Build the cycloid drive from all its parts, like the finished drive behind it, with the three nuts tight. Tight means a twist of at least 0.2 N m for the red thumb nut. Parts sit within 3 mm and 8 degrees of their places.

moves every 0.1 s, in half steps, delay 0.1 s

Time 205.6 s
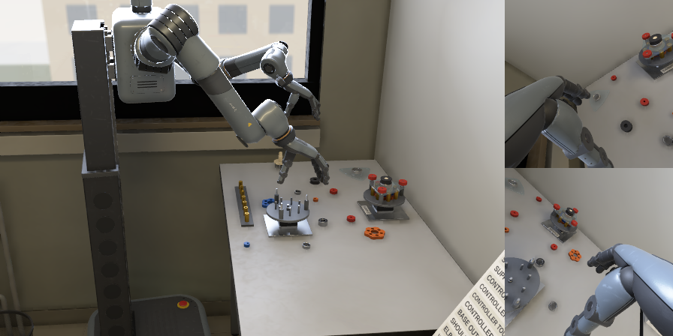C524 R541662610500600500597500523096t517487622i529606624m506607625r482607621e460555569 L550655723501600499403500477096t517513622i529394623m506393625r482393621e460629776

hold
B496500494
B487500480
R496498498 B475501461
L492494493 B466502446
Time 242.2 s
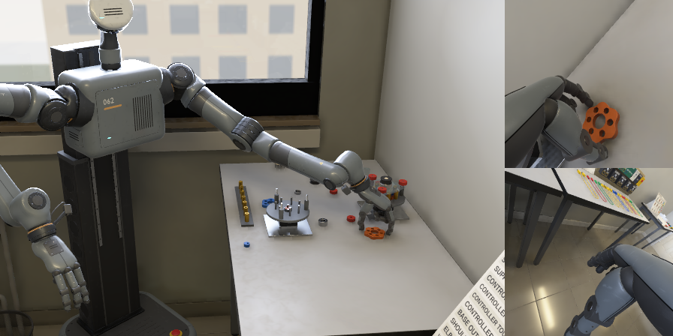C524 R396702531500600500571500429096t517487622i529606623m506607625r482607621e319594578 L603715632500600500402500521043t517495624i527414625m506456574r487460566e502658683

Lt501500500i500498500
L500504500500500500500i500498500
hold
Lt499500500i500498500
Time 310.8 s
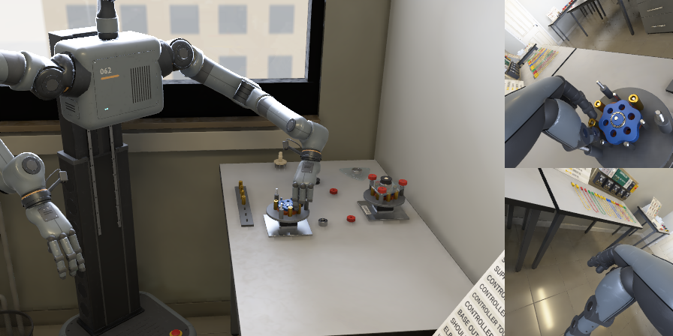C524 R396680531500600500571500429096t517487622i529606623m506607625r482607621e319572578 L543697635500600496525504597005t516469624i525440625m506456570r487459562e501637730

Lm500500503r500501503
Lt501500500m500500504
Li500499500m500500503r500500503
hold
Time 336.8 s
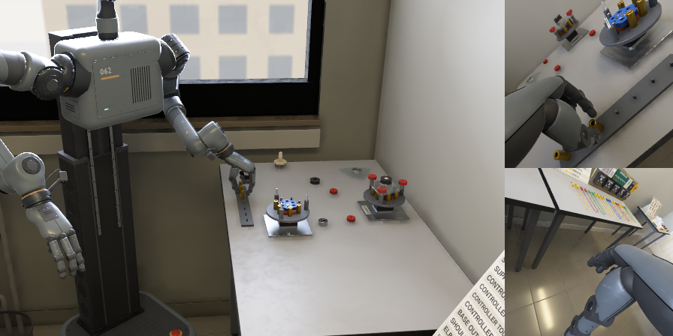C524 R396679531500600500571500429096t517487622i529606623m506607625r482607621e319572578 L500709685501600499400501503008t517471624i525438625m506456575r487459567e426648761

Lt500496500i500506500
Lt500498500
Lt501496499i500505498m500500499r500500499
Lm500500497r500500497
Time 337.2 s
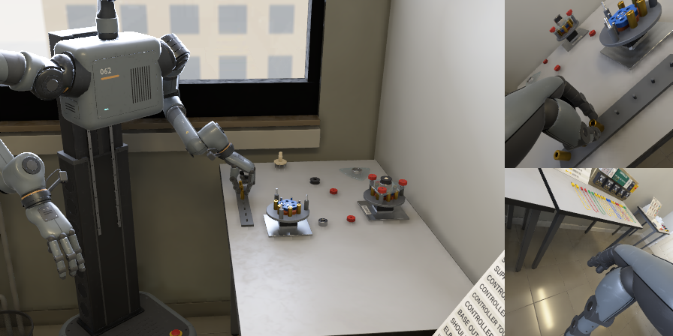C524 R396679531500600500571500429096t517487622i529606623m506607625r482607621e319572578 L500709685501600499400501503003t517468624i524442626m506456575r487459567e426647761

hold
Lm500500497r500500497
Lm500500497
hold
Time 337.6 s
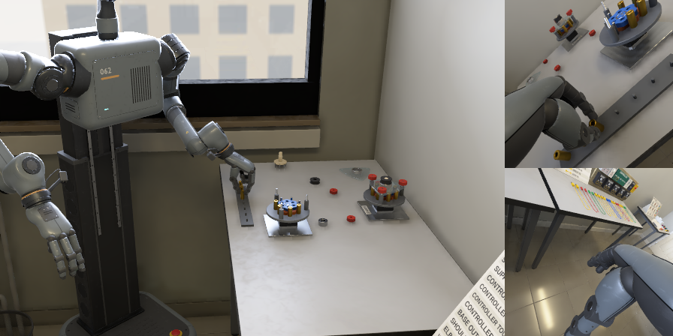C524 R396680531500600500571500429096t517487622i529606623m506607625r482607621e319572578 L500709685501600499400501503002t517468624i524443625m506456571r487459563e426648761

hold
L500484500
L503464498502502499500r500499499e510494507
L515444486502504499500e527502502
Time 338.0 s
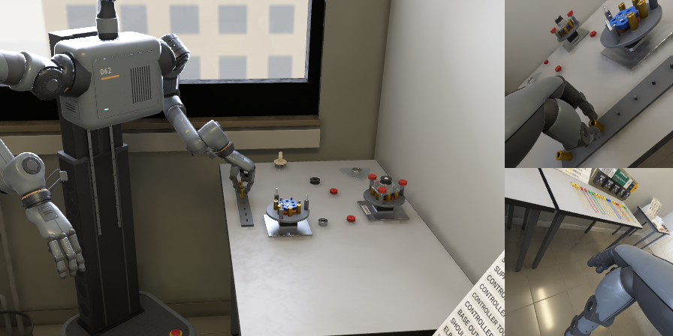C524 R396679531500600500571500429096t517487622i529606623m506607625r482607621e319572578 L500707685501600499400501503002t517468624i524443625m506456569r487459562e426647761

L529434472500506500500
L545436457501508502500
L558444445501508502500
L566448439500508500500e587544448
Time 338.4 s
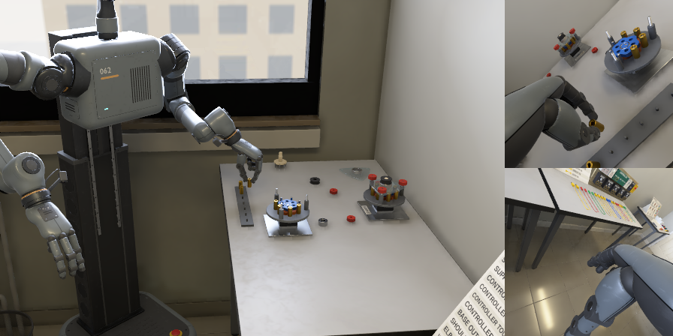C524 R396679531500600500571500429096t517487622i529606623m506607625r482607621e319572578 L507694678501600500400501508002t517468624i524443625m506456569r487458562e434651759

L568450437500510500500e591534445
L566452439500510500500e589528442
L566454439500510500500e585522437
L570466436500510500500e581514435
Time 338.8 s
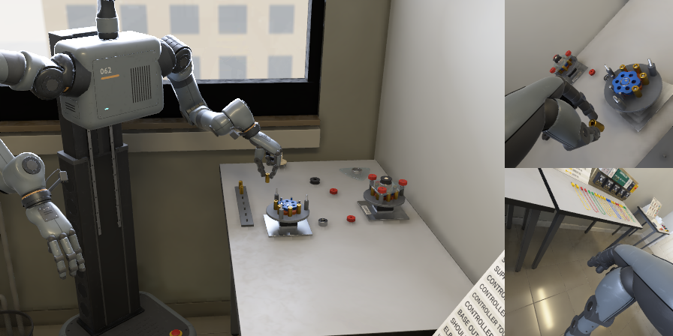C524 R396680531500600500571500429096t517487622i529606623m506607625r482607621e319572578 L522683665500600500401500515002t517468624i524443625m506456569r487458562e453659748

L571480435500508500500e574506435
L562510442499506498500e554504448
L549534455499506498500
L529542472
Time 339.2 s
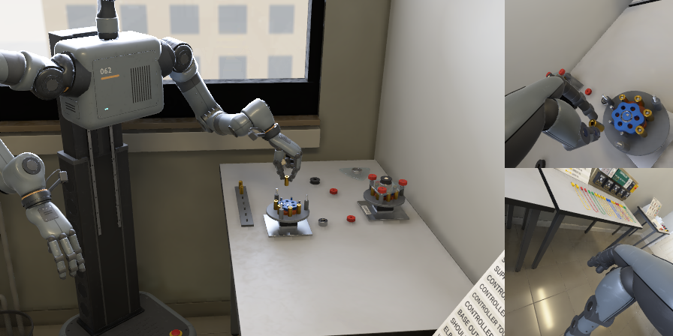C524 R396680531500600500571500429096t517487622i529606623m506607625r482607621e319572578 L536682652500600500402500520002t517468624i524443625m506456569r487458562e469661735

L511534489
L502520499
hold
hold
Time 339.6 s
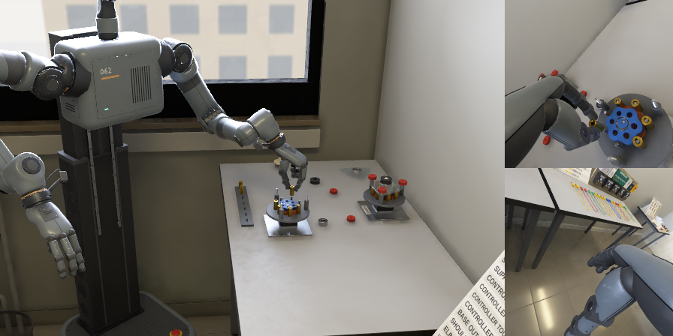C524 R396679531500600500571500429096t517487622i529606623m506607625r482607621e319572578 L539688650500600500402500521002t517468624i524443625m506456569r487458562e471661732

hold
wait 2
L498502501501500502500
L498506501
L500510500
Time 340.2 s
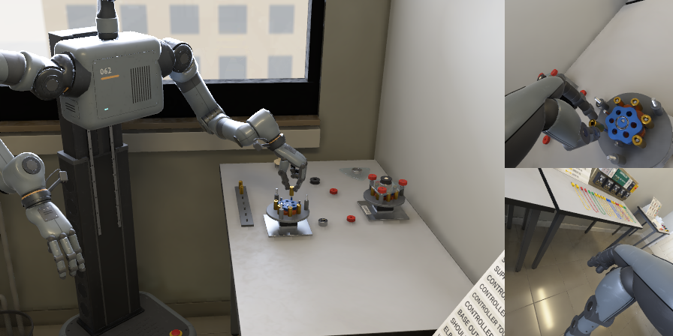C524 R396679531500600500571500429096t517487622i529606623m506607625r482607621e319572578 L538688650500600500402500521002t517468624i524443625m506456569r487458562e471661732

L500510500
L500510500
L500510500
L500510500
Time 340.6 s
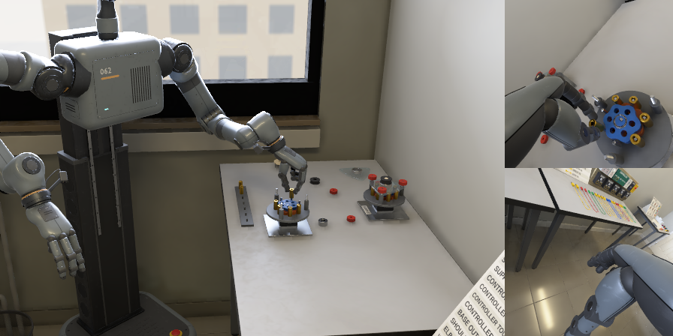C524 R396680531500600500571500429096t517487622i529606623m506607625r482607621e319572578 L539690650500600500402500521002t517468624i524443625m506456569r487458562e470662732

L500510500
L500510500
L500510500
L500508500
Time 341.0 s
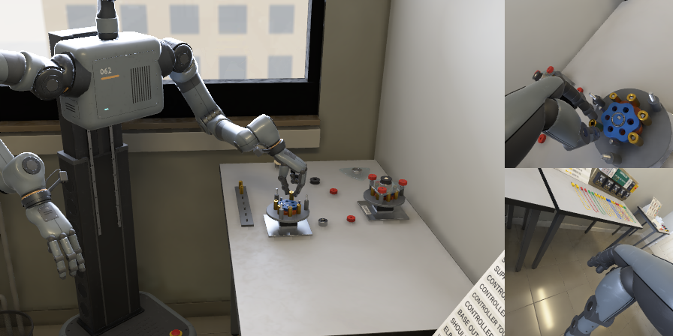C524 R396680531500600500571500429096t517487622i529606623m506607625r482607621e319572578 L539693650500600500402500521002t517468624i524443625m506456569r487458562e470662732

L498508501
L498510501
L500510500
L500510500
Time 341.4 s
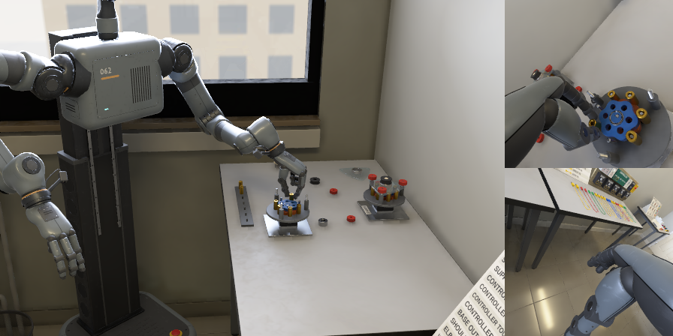C524 R396679531500600500571500429096t517487622i529606623m506607625r482607621e319572578 L538695650500600500402500521002t517468624i524442625m506456569r487458562e469662732

L500506500
hold
hold
Lt501497499i500503499
Lt500499500i500501500
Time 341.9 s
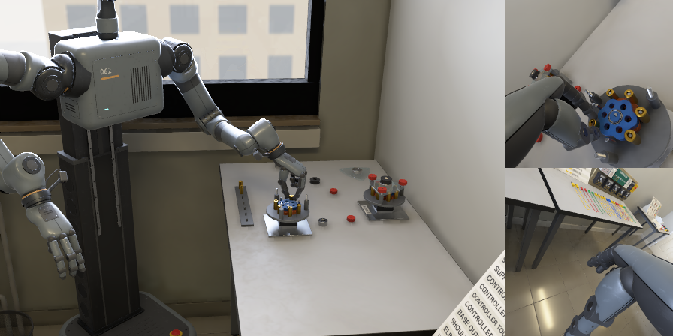C524 R396679531500600500571500429096t517487622i529606623m506607625r482607621e319572578 L539696650500600500402500521002t517468624i524443625m506456569r487458562e469662732

Lt500501500i500499500
Lt500501500i500499500
Lt500502500i500498500
Lt500503500i500498500
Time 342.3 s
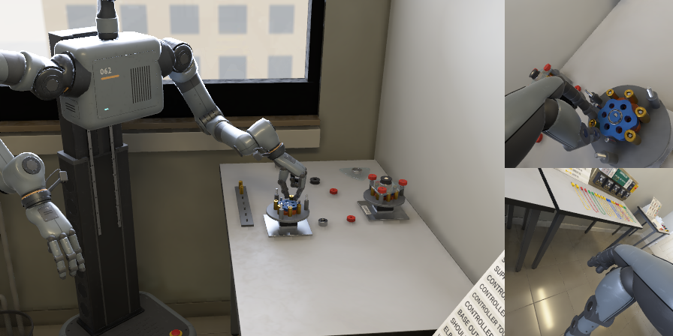C524 R396680531500600500571500429096t517487622i529606623m506607625r482607621e319572578 L539696650500600500402500521004t517469624i525441625m506456569r487458562e469662732

Lt500503500i500496500
Lt500501500i500496500m500500503r500501502
Lm500500504r500501504
Lm500500504r500501504
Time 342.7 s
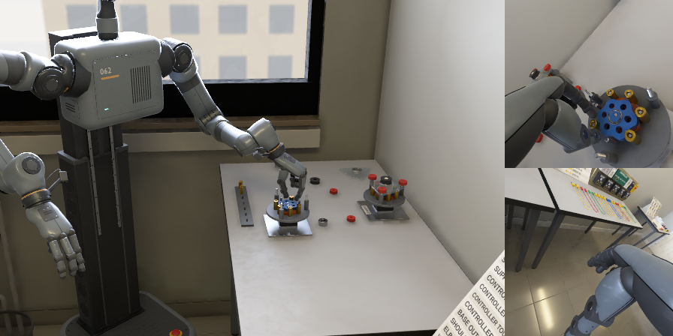C524 R396679531500600500571500429096t517487622i529606623m506607625r482607621e319572578 L538696650500600500402500521008t516472624i525437625m506456570r487459562e469662732

hold
Lm500500502
L500496500t500501500i500498500r500500501
L498482501500496500500t500503500i500497500
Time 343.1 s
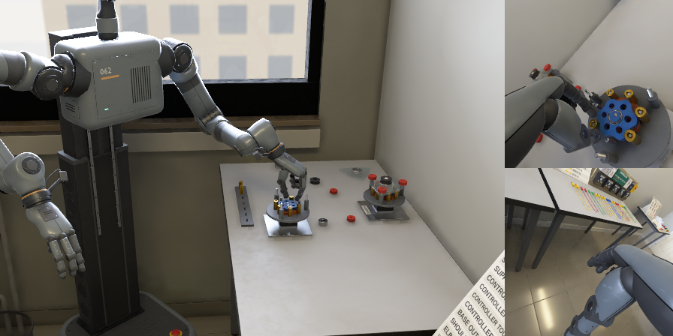C524 R396680531500600500571500429096t517487622i529606623m506607625r482607621e319572578 L538696650500600500402500521009t516472624i525436625m506457575r487460566e469662732

L498466504500492500500
L488448514500484500500
L475438527500478500500e494502502
L457456546500470500500e474504515
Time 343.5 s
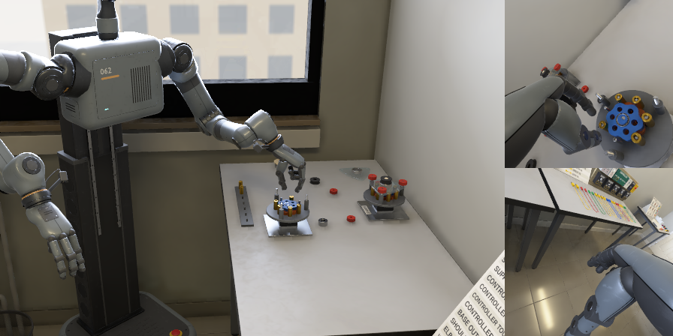C524 R396680531500600500571500429096t517487622i529606623m506607625r482607621e319572578 L537687652500600500401500513013t516474624i525433625m506457575r487460567e469662731

L445484563500466500500e452506527
L440508566500464500500e439506532
L443520564501466502500
L445528560501464502500
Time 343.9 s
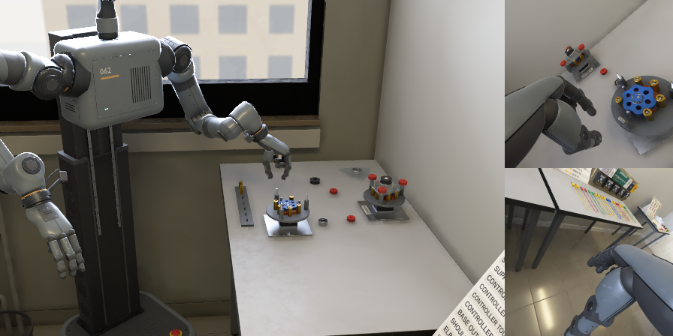C524 R396679531500600500571500429096t517487622i529606623m506607625r482607621e319572578 L525684664500600499401500488013t516475624i525433625m506457575r487460567e460663736

L447532559503464500500
L445534560502464499500
L444534561500466500500e432490530
L442534565500466500500e430484531
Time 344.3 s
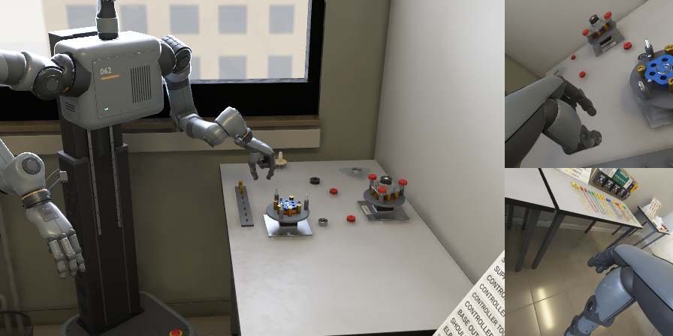C524 R396680531500600500571500429096t517487622i529606623m506607625r482607621e319572578 L513691677501600499407500463013t516475624i525433625m506457575r487460567e445663742

L442536565501466502500e428478531
L445536563501470502500e429472529
L450534556500476500500e438470528
L464530538500486500500
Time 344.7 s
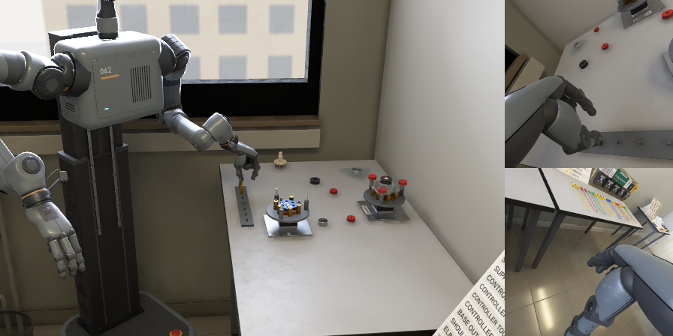C524 R396679531500600500571500429096t517487622i529606623m506607625r482607621e319572578 L501699690501600499418500442013t516475624i525433625m506457575r487460567e429659748

L479524521
L493514510
hold
hold
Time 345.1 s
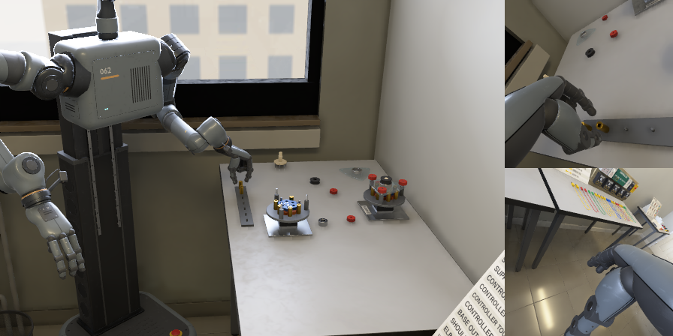C524 R396679531500600500571500429096t517487622i529606623m506607625r482607621e319572578 L497703694501600499421500439013t516475624i525433625m506457575r487460567e422655752

hold
L502512503501498502500t501498500i500501500
L505526506
L505530504t500499500
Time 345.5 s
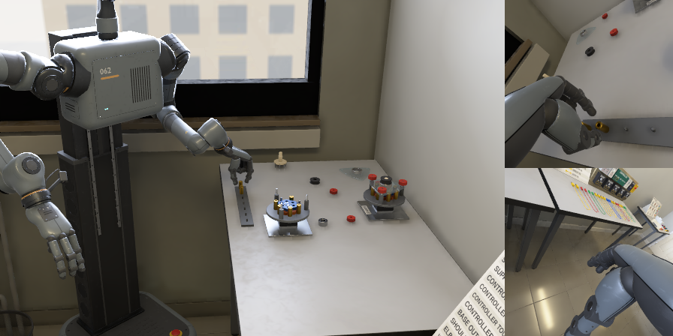C524 R396679531500600500571500429096t517487622i529606623m506607625r482607621e319572578 L497705695500600500421500439012t517474624i525434625m506457575r487460567e423655751

L501526502
L500516500
hold
hold
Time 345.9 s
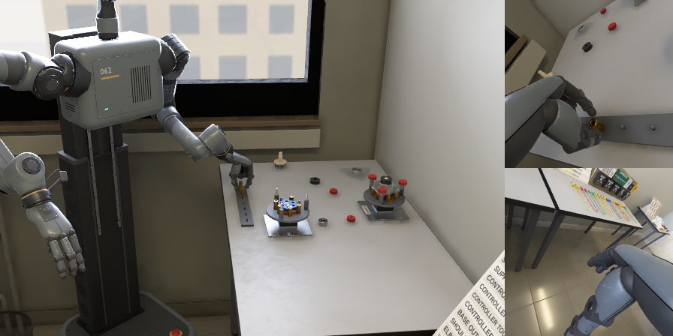C524 R396679531500600500571500429096t517487622i529606623m506607625r482607621e319572578 L498709695500600500421500439011t517473624i525434625m506457575r487460567e422655751

Lt500497500i500505500
Lt500495500i499507500
Lt500495500i499507499
Lt500495500i499507499
Lt500495500i499506500
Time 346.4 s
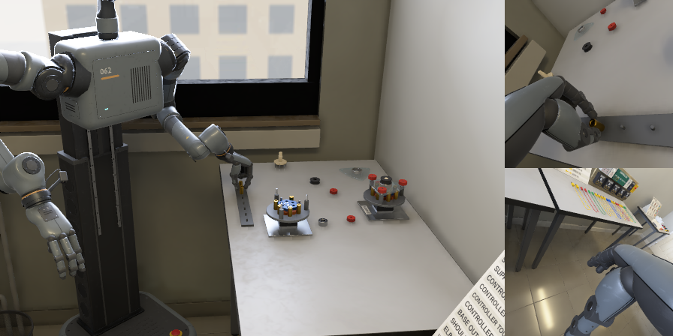C524 R396679531500600500571500429096t517487622i529606623m506607625r482607621e319572578 L498709695500600500421500439004t517469624i525440625m506457575r487460567e422655751

Lt501498499i500502499
Lt501496499i500504498m500500497r500500498
Lr500500497
Lt501493499i500506499m500500497r500500497
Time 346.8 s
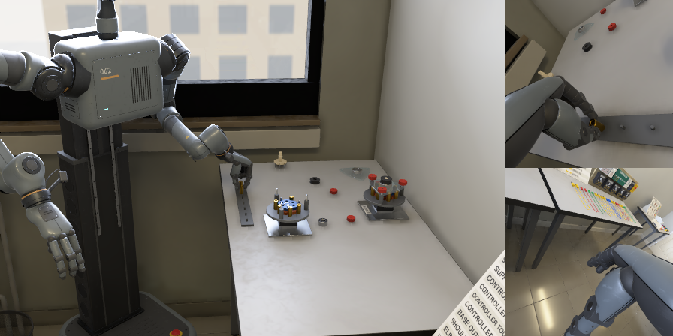C524 R396680531500600500571500429096t517487622i529606623m506607625r482607621e319572578 L498709695500600500421500439002t517468624i524442625m506456574r487460566e422655751

Lm500500497r500500497
hold
hold
L500494500
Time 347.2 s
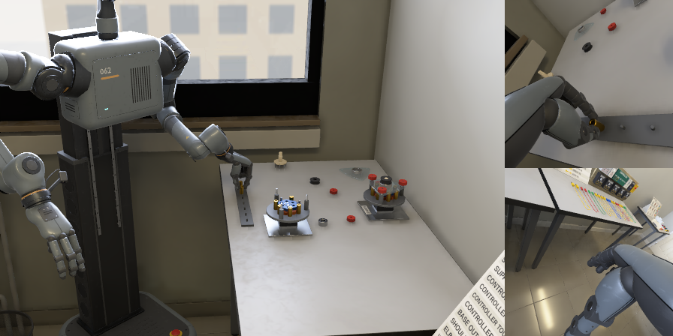C524 R396679531500600500571500429096t517487622i529606623m506607625r482607621e319572578 L498709695500600500421500439001t516467624i524442626m506456570r487460562e422655751

L500486500
L500472500
L503460498500502500500
L517446482500518500500e528502506
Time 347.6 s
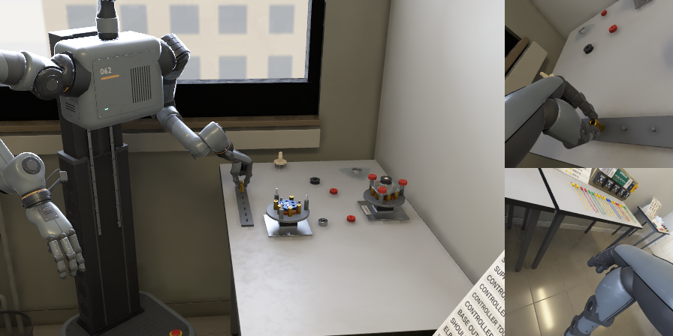C524 R396679531500600500571500429096t517487622i529606623m506607625r482607621e319572578 L498706695500600500421500439001t516467624i524442626m506456570r487460562e422655751

L532438463500536500500e554504511
L548444445500548500500e572506508
L558456435500556500500
L560464434500560500500
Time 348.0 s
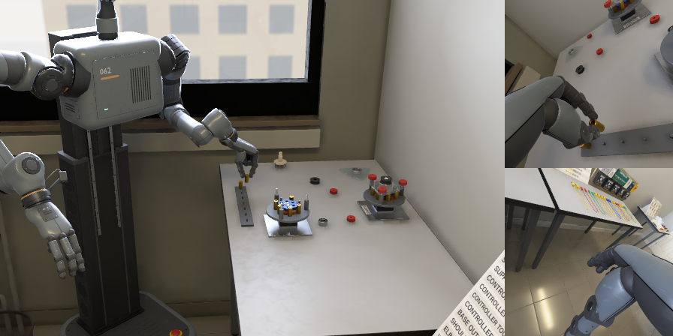C524 R396679531500600500571500429096t517487622i529606623m506607625r482607621e319572578 L504694688500600500409500458001t516467624i524442626m506456570r487460562e432656753

L555466437500562500500
L554468438500562500500
L552470440497562500500e578482506
L553472441497562500500
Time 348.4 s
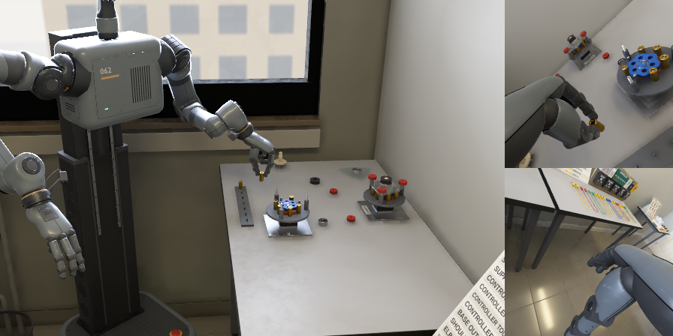C524 R396680531500600500571500429096t517487622i529606623m506607625r482607621e319572578 L517687674500600501400500502001t516467624i524442626m506456570r487460562e449656753

L552472443498562501500
L554476438498562501500
L557480436497562500500
L562486432497560500500
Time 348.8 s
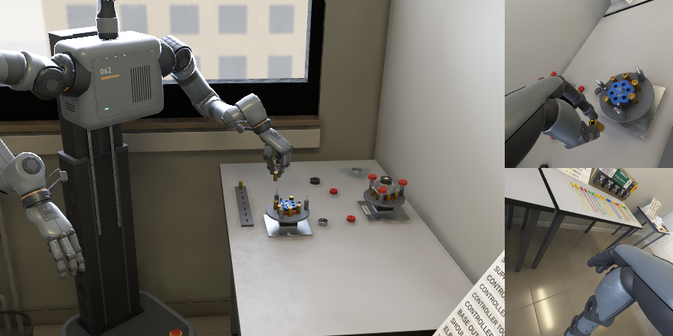C524 R396679531500600500571500429096t517487622i529606623m506607625r482607621e319572578 L528681662499600501412499547001t516467624i524442626m506456570r487460562e466651752

L562496430498560501500
L558516435497554500500
L550534447497544500500
L528542471497526500500
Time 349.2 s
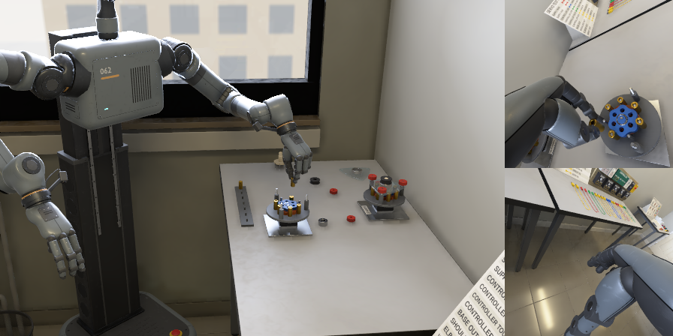C524 R396679531500600500571500429096t517487622i529606623m506607625r482607621e319572578 L541680647500600501440499580001t516467624i524442626m506456570r487460562e484645745

L508536491499512498500t501495499i499507498m500500499r500499499
L498524501
hold
hold
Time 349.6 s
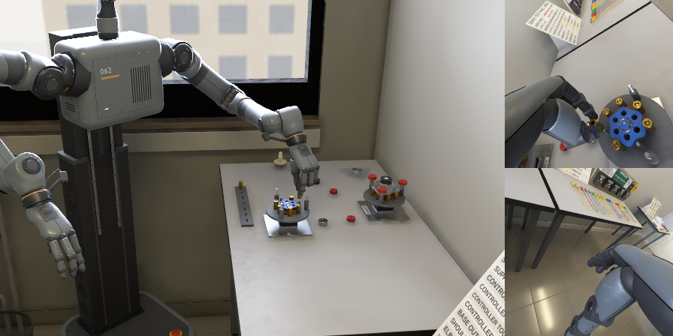C524 R396679531500600500571500429096t517487622i529606623m506607625r482607621e319572578 L545687643501600500451500587001t516467624i524443626m506456569r487459561e487645741

hold
L502500499498500501500
L500502500496500501500
L501502502496500501500
